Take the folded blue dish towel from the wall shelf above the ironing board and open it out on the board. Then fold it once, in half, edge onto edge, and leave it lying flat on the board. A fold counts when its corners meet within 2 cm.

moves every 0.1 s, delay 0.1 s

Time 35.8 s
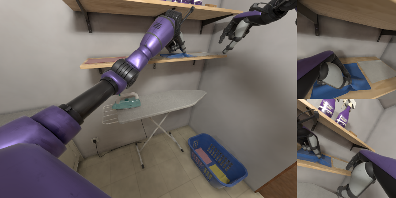C531 R634510451488585551510450586058t527524718i527639719m511576630r482570615l463569604e660516274 L576522499565571528537503407000t525434719i530412719m511424628r482430614l463431603e469538370

Lr500500501
hold
Li500497500
Lt501496498
Lm500500499r500500499
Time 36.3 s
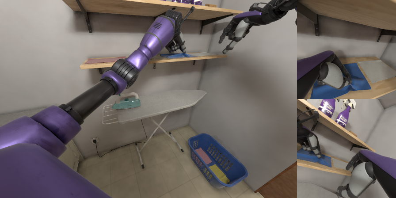C531 R634510451488585551510450586058t527524718i527639719m511576630r482570615l463569604e660516274 L576522499565571528537503407000t525433719i530411720m511424630r482430615l462431604e469538370

hold
Li500496500l501500499
Lt501494498m500500497r500499497l501500497
Lm500500496r500499496
Lm500500496r500499496l500499497
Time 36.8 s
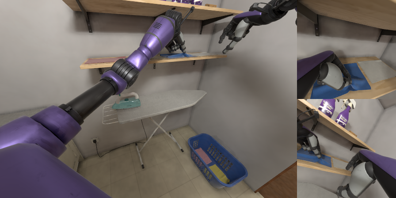C531 R634510451488585551510450586058t527524718i527639719m511576630r482570615l463569604e660516274 L576522499565571528537503407000t526434718i530413719m511424627r483429613l463431602e469538370

Lm500500497r500499497l500499497
Lm500500497r500499497
Lt500495498m500500497l501500498
Lr500500498l501500498
Lm500500498
L499498497r500500498
L500497495
